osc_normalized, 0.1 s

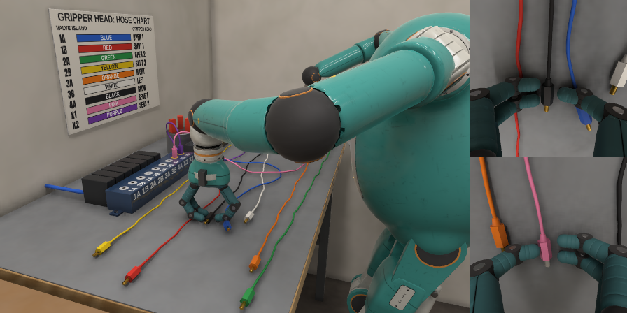R 326 -416 3, 0 0 -100, 100 2 0, 20, tips 0 -19 129, 12 18 130, -12 18 131. L 406 319 0, 1 -2 -100, -100 -5 -1, 20, tips 0 19 130, 12 -18 131, -12 -18 130. Base. Camera 97 968 391, 34 -88 -32, -93 -36 -1

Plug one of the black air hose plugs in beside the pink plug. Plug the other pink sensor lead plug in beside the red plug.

[0.000, 0.000, 0.000, 0.000, 0.000, 0.000, 0.68, 0.000, 0.000, 0.000, 0.000, 0.000, 0.000, 0.000, 0.000, 0.000, 0.000, 0.000, 0.000, 0.000, 0.000, 0.000, 0.69, 0.000, 0.000, 0.000, 0.000, 0.000, 0.000, 0.000, 0.000, 0.000, 0.000, 0.000, 0.000]
